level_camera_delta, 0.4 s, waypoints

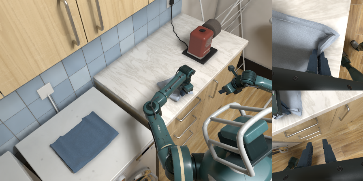R 414 1039 838, -27 88 39, 81 0 58, 26. L 208 1154 919, -1 100 6, 56 6 -83, 5. Camera 2069, -5 77 64, 100 7 0

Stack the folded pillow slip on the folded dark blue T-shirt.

R500500501 L450362542500498499501
